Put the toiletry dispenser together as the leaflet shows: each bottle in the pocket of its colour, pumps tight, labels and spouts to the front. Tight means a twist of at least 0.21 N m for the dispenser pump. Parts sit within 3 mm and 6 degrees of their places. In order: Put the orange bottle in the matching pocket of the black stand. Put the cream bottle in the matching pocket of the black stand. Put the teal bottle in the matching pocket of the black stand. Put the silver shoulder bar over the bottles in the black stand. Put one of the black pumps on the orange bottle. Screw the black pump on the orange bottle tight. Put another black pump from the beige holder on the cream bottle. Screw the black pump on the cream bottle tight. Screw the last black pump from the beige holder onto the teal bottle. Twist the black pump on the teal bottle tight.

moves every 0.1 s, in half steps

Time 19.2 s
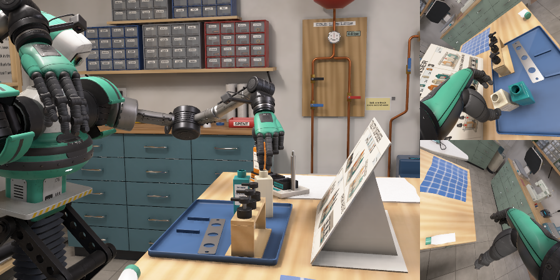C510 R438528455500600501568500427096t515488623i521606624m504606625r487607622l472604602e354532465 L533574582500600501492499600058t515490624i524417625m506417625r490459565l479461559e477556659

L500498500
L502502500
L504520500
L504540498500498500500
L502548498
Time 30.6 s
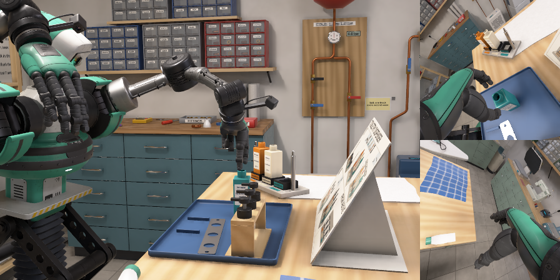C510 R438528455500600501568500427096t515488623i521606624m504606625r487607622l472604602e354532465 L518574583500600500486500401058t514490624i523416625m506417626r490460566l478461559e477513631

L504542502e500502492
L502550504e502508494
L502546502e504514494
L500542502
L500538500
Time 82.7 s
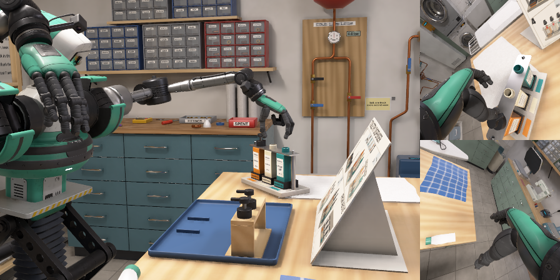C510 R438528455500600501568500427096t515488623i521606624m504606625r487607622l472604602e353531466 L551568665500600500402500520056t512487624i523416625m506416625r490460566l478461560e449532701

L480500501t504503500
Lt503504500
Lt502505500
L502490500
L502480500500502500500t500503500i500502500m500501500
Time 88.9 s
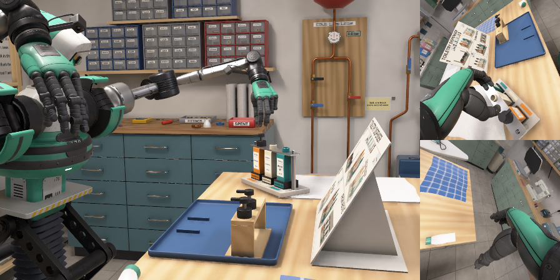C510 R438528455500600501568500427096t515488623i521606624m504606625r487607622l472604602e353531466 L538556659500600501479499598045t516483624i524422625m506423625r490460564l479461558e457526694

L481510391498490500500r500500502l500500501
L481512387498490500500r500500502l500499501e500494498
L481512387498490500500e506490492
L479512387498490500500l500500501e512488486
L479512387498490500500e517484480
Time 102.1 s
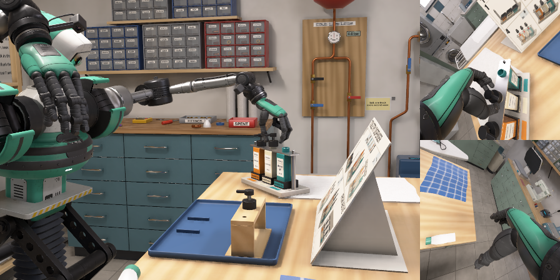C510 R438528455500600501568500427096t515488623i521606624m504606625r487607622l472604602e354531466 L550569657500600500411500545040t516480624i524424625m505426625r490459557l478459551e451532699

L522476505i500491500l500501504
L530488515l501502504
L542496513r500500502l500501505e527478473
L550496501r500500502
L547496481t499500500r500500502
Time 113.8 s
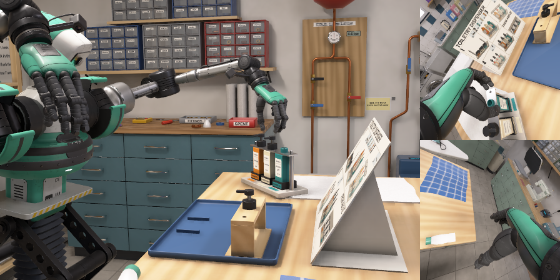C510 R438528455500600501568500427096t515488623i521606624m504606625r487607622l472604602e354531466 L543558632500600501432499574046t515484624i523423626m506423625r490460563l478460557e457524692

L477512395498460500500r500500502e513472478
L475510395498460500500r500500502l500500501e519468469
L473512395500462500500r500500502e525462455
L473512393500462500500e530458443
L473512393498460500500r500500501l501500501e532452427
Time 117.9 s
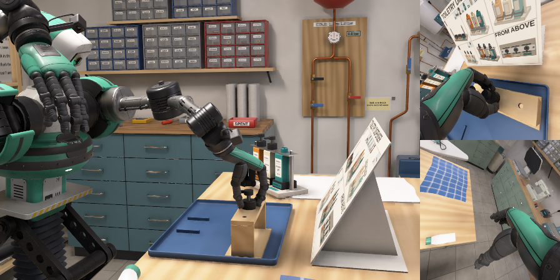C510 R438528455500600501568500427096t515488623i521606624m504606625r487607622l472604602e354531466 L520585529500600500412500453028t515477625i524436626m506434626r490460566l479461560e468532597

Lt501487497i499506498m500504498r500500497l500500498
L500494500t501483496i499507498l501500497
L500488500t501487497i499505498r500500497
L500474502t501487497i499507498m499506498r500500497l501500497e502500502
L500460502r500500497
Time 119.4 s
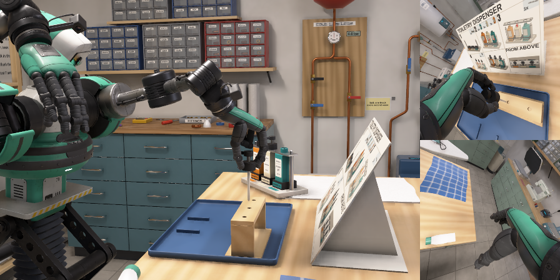C510 R438528455500600501568500427096t515488623i521606624m504606625r487607622l472604602e353531466 L520563529500600500413500451025t515475624i524436626m506434625r490459557l478459551e465524596

L516494555500484500500r500498499l500499499
L528490581500478500500t501485496i498509498m500507497e536488561
L533488597500472500500t501484496e536486567
L535488603500470502500t502483495i498510497m500508497e532490569
L535488603500470502500e528496567
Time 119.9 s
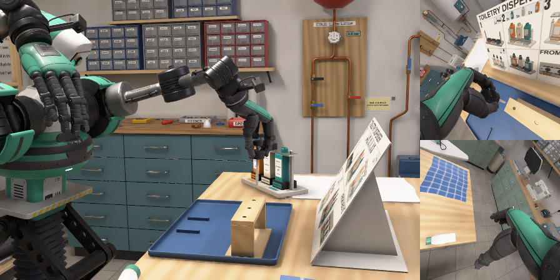C510 R438528455500600501568500427096t515488623i521606624m504606625r487607622l472604602e353531466 L527560550500600500424500435025t515475624i523436626m506434625r490457556l478458551e474521612

L533484603500470500500e522490569
Re502500500 L531484605502470500500e512476564
L533484605502468502500e502466558
L533486605500468502500e498462552
L535486605500470500500e495462550
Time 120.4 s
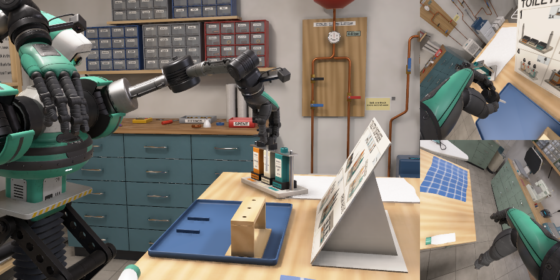C510 R438528455500600501568500427096t515488623i521606624m504606625r487607622l472604602e354531466 L536557578500600499446499416025t515475624i523436626m506434625r490457556l478458551e477515629

L537486605500470500500e497476546
L535488603500470500500e501492544
L533490603502470500500e503502540
L535490607502470500500e503504536
L535488607500470500500e501502532
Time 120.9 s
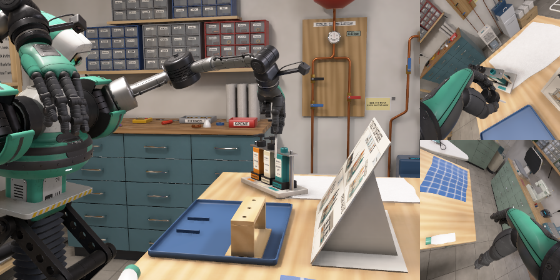C510 R438528455500600501568500427096t515488623i521606624m504606625r487607622l472604602e353531466 L547553610500600499474499403025t515475624i523436626m506434625r490457556l478458551e477512641

L533486607500470500500
L531486603502470500500
L533488599502470500500
L531492591502472500500
L524500569500480500500
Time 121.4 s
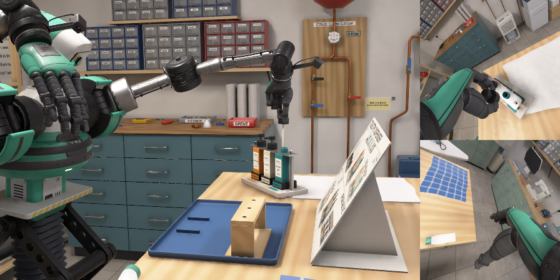C510 R438528455500600501568500427096t515488623i521606624m504606625r487607622l472604602e353531466 L555551636499600499501499400025t515475624i523436626m506434625r490457556l478458551e478515644

L517504547500486498500
L507502522
L502500506502498500500
hold
hold
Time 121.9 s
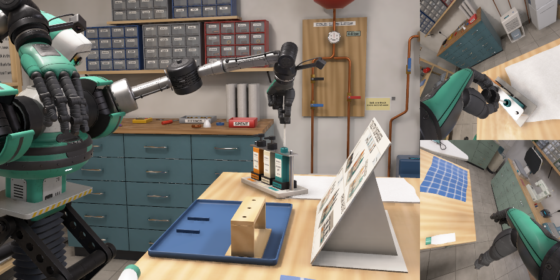C510 R438528455500600501568500427096t515488623i521606624m504606625r487607622l472604602e353531466 L557551641499600500506500400025t515475624i523436626m506434625r490457556l478458551e478517642

hold
hold
L496504500502500494500
L492510498504502490500
L492518498
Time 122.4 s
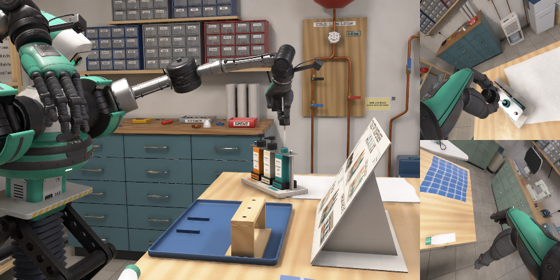C510 R438528455500600501568500427096t515488623i521606624m504606625r487607622l472604602e353531466 L556552640503600502505501400025t515475624i523436626m506434625r490457556l478458551e478516647

L496528498
L500544500t501483496e502512512
L500554500e502514514
L498556500e504518514
L496550500e500514514
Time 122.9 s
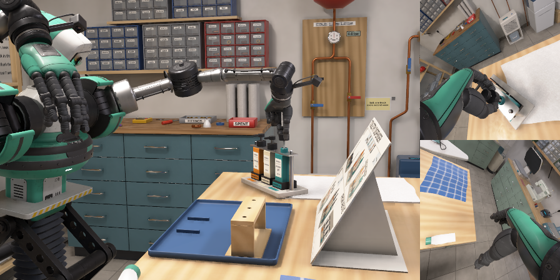C510 R438528455500600501568500427096t515488623i521606624m504606625r487607622l472604602e353531466 L556564640504600502505502400025t515475624i523436626m506435625r490457556l478458551e478519651

L498534500
L500520500
L500514500
L500514500
L500514502
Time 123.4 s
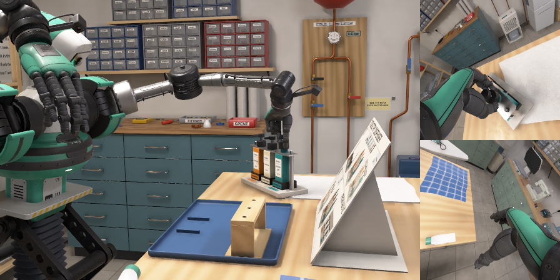C510 R438528455500600501568500427096t515488623i521606624m504606625r487607622l472604602e354531466 L556571640504600502505501400025t515475624i523436626m506435625r490457556l478458551e479521652

L500512502
L498508500500508500500
L498504500500514500500
L500504500500502500500
L500504502500488500500
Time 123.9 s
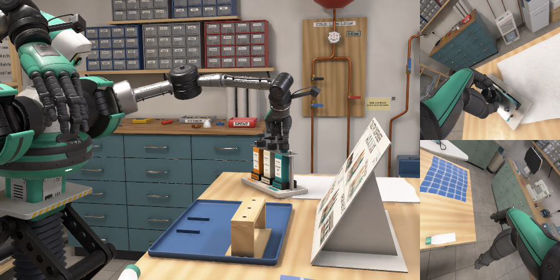C510 R438528455500600501568500427096t515488623i521606624m504606625r487607622l472604602e354531466 L556572640505600501502501400025t515475624i523436626m506435625r490457556l478458551e478522654

L500504500500496502500
L500504500500512502500
L500502500500526502500
L498502502500532502500
L500504502500536500500
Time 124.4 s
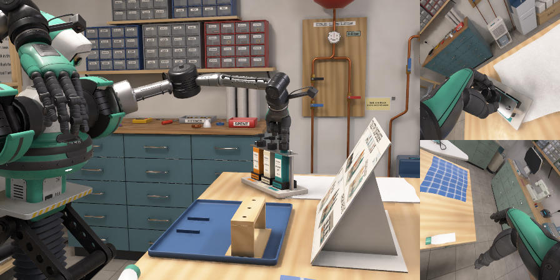C510 R438528455500600501568500427096t515488623i521606624m504606625r487607622l472604602e354531466 L556572640504600501486501401025t516476624i523436626m506435625r490457556l478458551e477521658

L500504500500536500500
L500502500500536502500e485488534
L500502502500536502500
L500502502500536502500
L500502500500536502500
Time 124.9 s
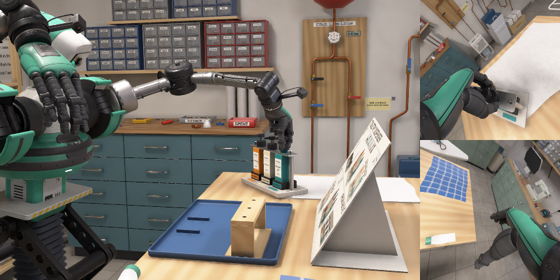C510 R438528455500600501568500427096t515488623i521606624m504606625r487607622l472604602e354531465 L556572640503600500457501410025t516476624i523436626m506435625r490457556l478458551e474519667

L498504502500536502500
L498504502500536500500
L498504502500538500500
L500504502500536502500t499482495m501506497
L500504502500534502500
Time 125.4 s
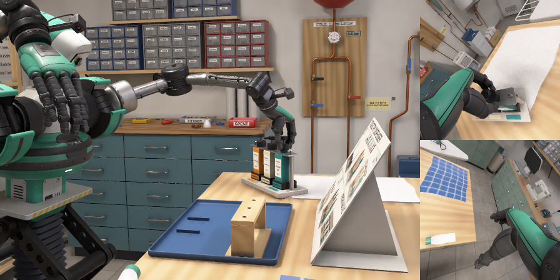C510 R438528455500600501568500427096t515488623i521606624m504606625r487607622l472604602e354531465 L556572640502600499430500429025t516476624i523436626m506435625r490457556l478458551e470521676

L500504502500532502500
L500502502502526500500
L500502502502520500500
hold
hold
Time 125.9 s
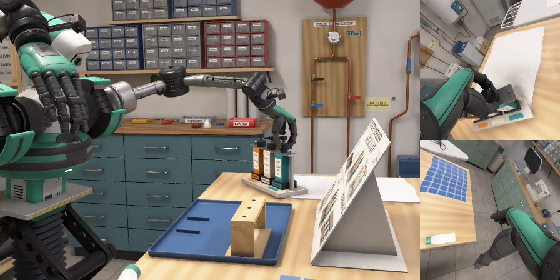C510 R438528455500600501568500427096t515488623i521606624m504606625r487607622l472604602e354531465 L556572640501600499417501445025t515475624i523436626m507434624r490457556l478458551e467522680

hold
Lt500491498i499505499m500503499
L500500504t501500500i500501500m500501500
Lt500501500i500499500m500499500
L500498502t500501500i500498500m500498500
L500492502500500502500t499501500i500498500m500497500e498490498
L500484504502500502500t499502500i500497500m500497500
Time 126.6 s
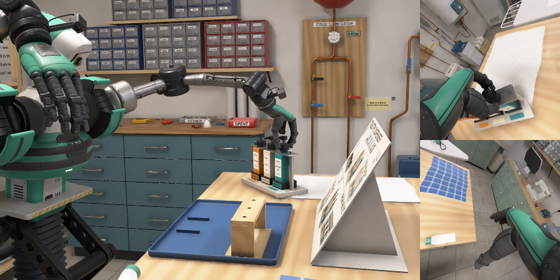C510 R438528455500600501568500427096t515488623i521606624m504606625r487607622l472604602e354531465 L556572640500600499417500445030t515478624i524434626m507432625r490457556l478458551e467521680

L506474506t499508499i500489499m500492500r500500503l500501503
L512472512t500514499i500484499m500487500r500501504
L507478522t500515500i500485500m500486501r500502507l501502506
L501490532t500507500i500491500m499491500l500501503
L509496542t500501500r500499504
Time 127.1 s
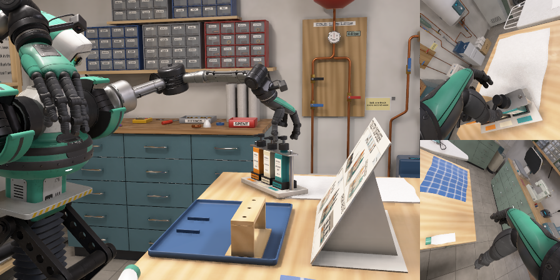C510 R438528455500600501568500427096t515488623i521606624m504606625r487607622l472604602e354531466 L557567645500600500417500445062t516494624i524417625m507417625r490459562l478460556e466520681

L523498545t499497500r500500502l500500502
L539500531t499496500r500500502
L548500511t498495500
L547500483l501500502
L535500461t500494500r500501501e528490449
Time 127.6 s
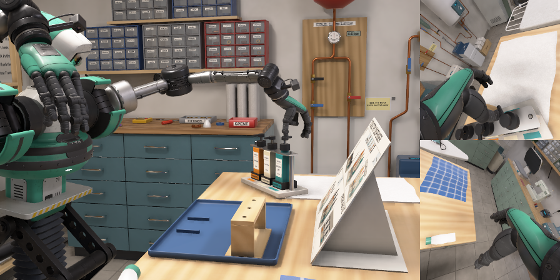C510 R438528455500600501568500427096t515488623i521606624m504606625r487607622l472604602e354531466 L568566649499600500417499445061t512492624i524416625m506416625r490459565l479460558e470521676

L511500450t502495501e515488464
L490500448t504496501
L467500461500500500500t505499501
L451500481t504503500
L448500510t503505500
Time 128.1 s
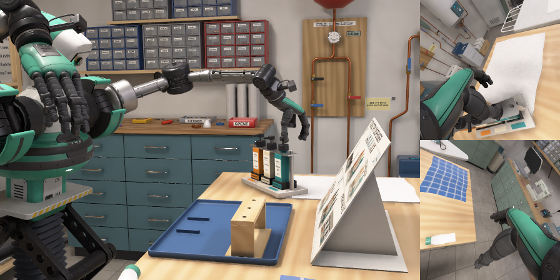C510 R439528455500600501568501427096t515488623i521606624m504606625r487607622l472604602e354531466 L563566640500600500416500445053t517484625i524416625m506416625r490460566l479460559e470519674

L457502533t500507500
L479502547t499506500
L502500552t496506500
L527498543t495503500e500500500
L543500527e511494480
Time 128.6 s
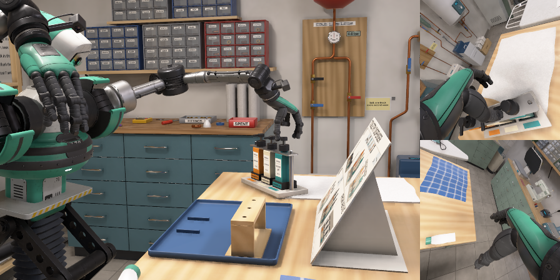C510 R438528455500600501568500427096t515488623i521606624m504606625r487607622l472604602e353531466 L561567651499600500417500445065t516496625i524416625m506416625r490460566l479460559e466521682

L552500502t496497499e525494459
L547502477t498495499e527496451
L529500457t500494500
L508500446t502495500
L480500449t504497501
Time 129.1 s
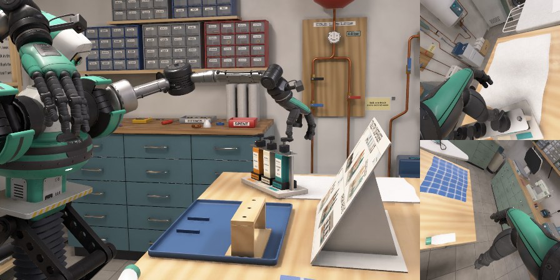C510 R439528455500600501568500427096t515488623i521606624m504606625r487607622l472604602e353531466 L568567643499600500416499445057t511488624i524416625m506416625r490460566l479460559e472520671

L457500461t505500500
L446500486t504502501
L448502512t502505500
L465502537t500506500
L486502552e479504533
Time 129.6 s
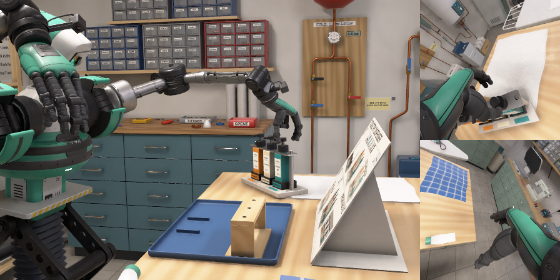C510 R438528455500600501568500427096t515488623i521606624m504606625r487607622l472604602e353531466 L558567643500600500417500445058t519489624i524416625m506416625r490460566l479460559e467521680

L513502550t497504500e490498514
L535500541t496502500e504502494
L548500517t496499500e519502473
L550500493t496496500e527496455
L541498471
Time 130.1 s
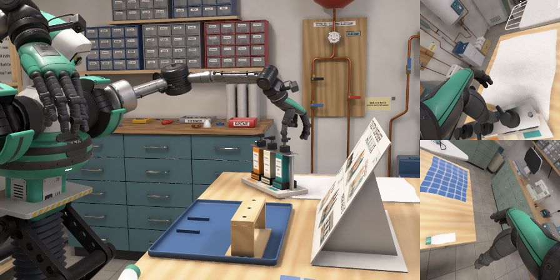C510 R438528455500600501568500427096t515488623i521606624m504606625r487607622l472604602e353531466 L567568649499600500417499445064t511495624i524416625m506416625r490460566l479460559e469520676

L525498455t501494501
L500498448t504495501
L475500453t505497501
L465500469t506500500
L466502485t505503500
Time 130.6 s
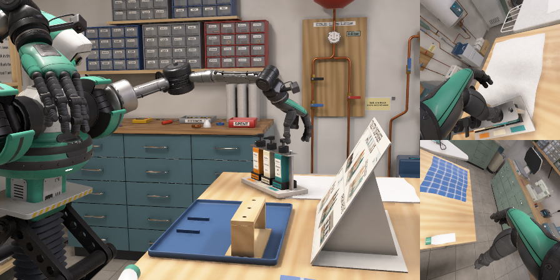C510 R438528455500600501568500427096t515488623i521606624m504606625r487607622l472604602e354531466 L565568639500600500416500445055t515486625i524416625m506416625r490460566l479460559e471519672

L472502497t503505500
L482500503
L490500504t499505500
L496498500t497505499
L502490498t496506499
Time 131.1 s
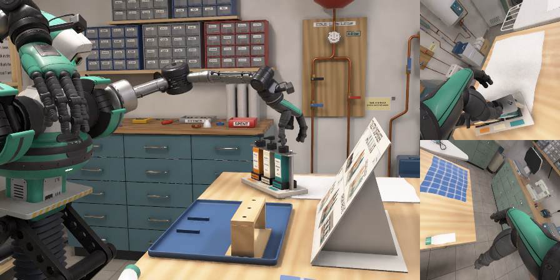C510 R438528455500600501568500427096t515488623i521606624m504606625r487607622l472604602e353531466 L561568639500600500417500445058t518489624i524416625m506416625r490460566l479460559e470519675

L504482498500502500500t496502499i500502500m500502500
L496480498500508500500t497495500
L486480502500516500500t499489500i500504500m500504500r500500497l500500498
L478486505500526500500t499484499i499507500m500506499
L472494509500530500500t498487498i499507499m500507499r500500497l501500497e471504545
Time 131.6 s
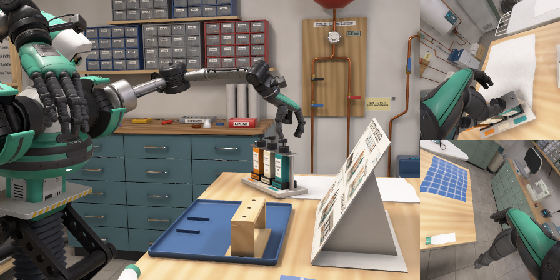C510 R438528455500600501568501427096t515488623i521606624m504606625r487607622l472604602e354531466 L559564639500600500411500455047t516482624i524420625m506420625r490460564l479460558e468519679

L476500507498526500500t500487498i499509499m500508499r500500497l501500498
L484498506498520500500t499507501i501500500m500500501r500500502l500500502
L492500502r500499503l500501502
L498500500500504500500
Lr500500502l500500502
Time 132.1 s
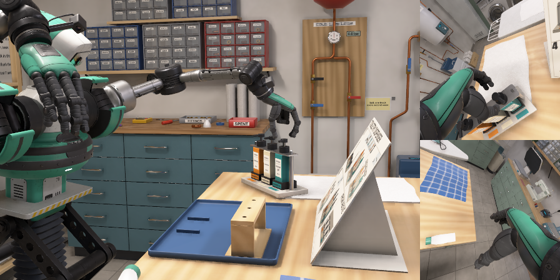C510 R438528455500600501568500427096t515488623i521606624m504606625r487607622l472604602e353531466 L555564640500600500405500469044t515482624i524423625m506423625r490459565l479461558e463521685

Ll500500501
L500502500
L500520498
L500540498
L500548500
L500544500
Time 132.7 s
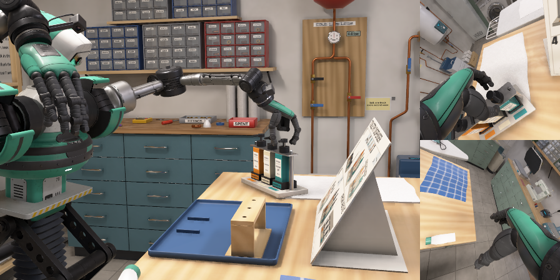C510 R438528455500600501568500427096t515488623i521606624m504606625r487607622l472604602e353531466 L555571640500600500405500469045t515483624i524423625m506423625r490460566l479461559e464523685

L500524500
hold
hold
Lt500497500i500502500m500502500
L500500502t500495500i500504500m500505500
Li500504500
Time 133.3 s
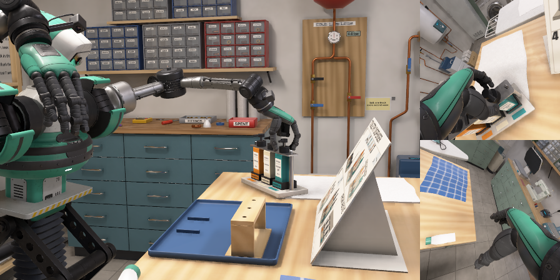C510 R438528455500600501568500427096t515488623i521606624m504606625r487607622l472604602e353531466 L555574640500600500405500469042t515481624i524425625m506425625r490460566l479461559e464524685

L500500500t500496500i500504500m500505500
Lt500496500i500504500m500505500
Lt500496500i500504500m500505500
Lt500496500i500504500m500505500
Lt500496500i500504500m500505500
Lt500501500i500504500m500502500
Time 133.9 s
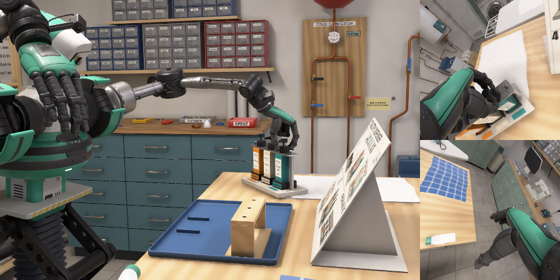C510 R438528455500600501568500427096t515488623i521606624m504606625r487607622l472604602e353531466 L556574640500600500405500469028t515476625i524432625m506433626r490460566l479461559e464524685

Lt500499500i499500500m500501500
Lt501486497i499505499m500506498r500500498l500500499
Lt503473492i498510497m500511495r500500497l501500497
Lt504467487i498515495m500515493
Lt504469488r500500497l501499497
L500498500500504500500t504468488i498516495m499516493r500500497l501500497
L500498500500534500500
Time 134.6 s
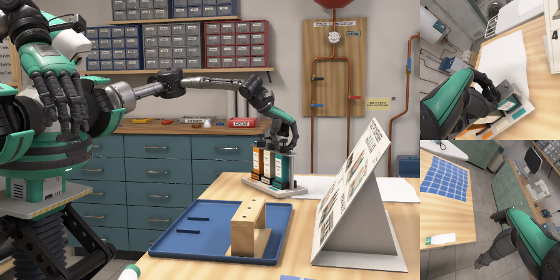C510 R438528455500600501568500427096t515488623i521606624m504606625r487607622l472604602e353531466 L555574640500600500405500470024t515473624i523433625m507434625r491460562l479461556e464524686

L500500498500564500500t503469488r500500497l500500498e479512527
L498500500500580500500
L496500500500582500500m500515494r499500497l500499498
L498500500500582500500
L498500498500580500500
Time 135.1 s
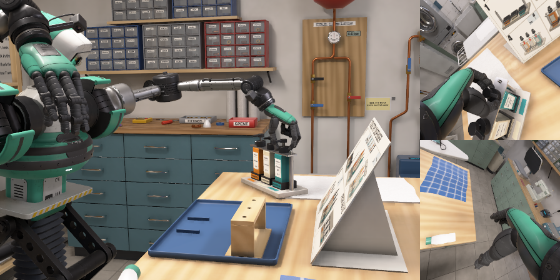C510 R438528455500600501568500427096t515488623i521606624m504606625r487607622l472604602e354531466 L555574640499600501407499537024t520473624i523432625m506436624r490460558l479460553e460528691

L498500496498566500500t496469488i499517495m500513495r500499499l500499499
L496498496498548500500t492469488i499518495
L496498496500526500500t489469488m500510496l500499499
L496498496500510500500t487469487r500499499l500499499
hold
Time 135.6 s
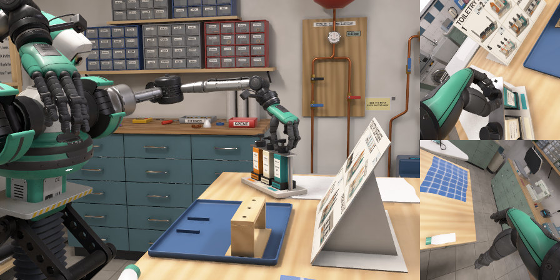C510 R438528455500600501568500427096t515488623i521606624m504606625r487607622l472604602e354531466 L555574640500600500426500567022t525472624i524432625m505439624r490459557l478459551e461530690

L498500498t486469487r500499499
hold
Lt493477492i499514496m501508496r500499500
L500500500502492500500t496492498i499505499m501503499e496492500
L500500500500484500500t501500500i500499500m500499500r500501500e494490504
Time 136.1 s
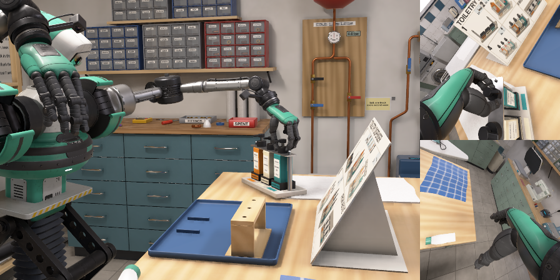C510 R438528455500600501568500427096t515488623i521606624m504606625r487607622l472604602e353531466 L555574639500600500424500565022t524472624i524432626m505438625r490458556l478458551e461529690

L500498500500488500500t500501500r500501500
L500494500t500501500i500498500m499498500
L500472498t500502500i500498500m500498500
L500442500t498505500i500495500m500492500r500500502l500501501
L498418500t494510500i500491500m501487500r500500504
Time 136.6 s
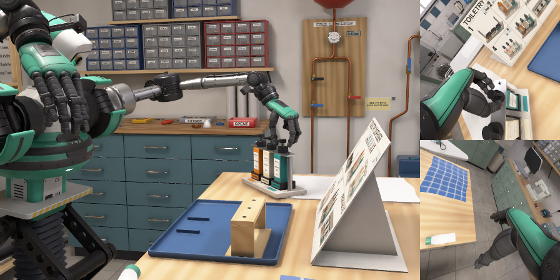C510 R438528455500600501568500427096t515488623i521606624m504606625r487607622l472604602e353531466 L555570639500600500421500561028t524475624i524429626m504435625r490459556l478458551e461527690

L498412502t493508500i500494500m501489500r500501503l501502505
L500424502t494505500r500501506l500501504
L500444502t496501500i500501500m501498501l500501503
L500470500l501502503
L500490500t498500500r500500502l501501503
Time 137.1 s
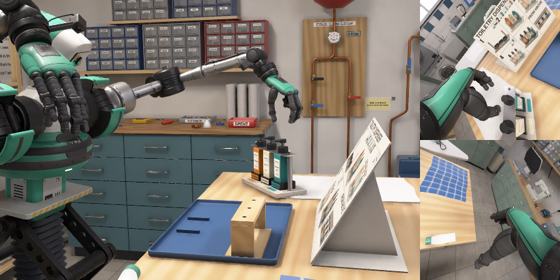C510 R438528455500600501568500427096t515488623i521606624m504606625r487607622l472604602e354531466 L555551640500600500421500561046t516484624i524423626m506423626r490460564l478461556e462523688

Lm501500500r500500502
hold
L500502502l500500501
L494510512500490500500l500500501
L487520526500480500500
L483528536500472500500
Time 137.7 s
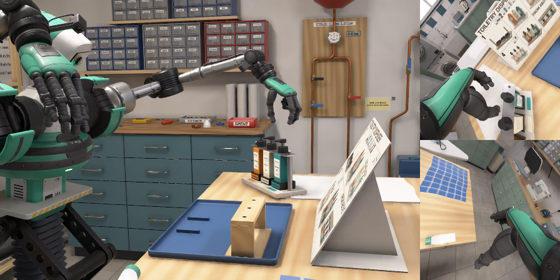C510 R438528455500600501568500427096t515488623i521606624m504606625r487607622l472604602e354531466 L554553642500600500416500555046t515484624i524423626m507423626r491460566l479461559e460524690

L479534543500466500500
L477536545500466500500
L479536543500468500500
L483530536500474502500
L487522526500480502500
